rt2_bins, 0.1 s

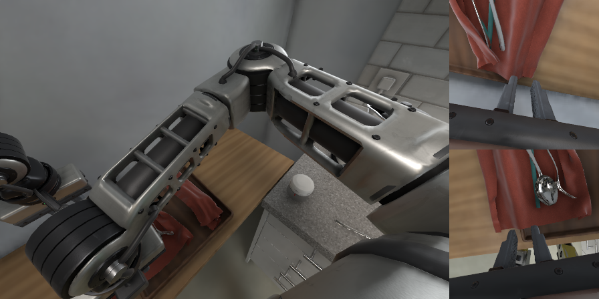R 227 101 76, 10 16 -98, 40 -91 -10, 23. L 405 219 81, 19 9 -98, -39 92 1, 23. Base. Head -22 45. Camera 115 -30 449, 66 -27 -71, -37 -93 0

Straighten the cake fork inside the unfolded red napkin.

0 130 126 128 128 128 128 201 126 132 128 126 127 125 201 128 128 128 128 128
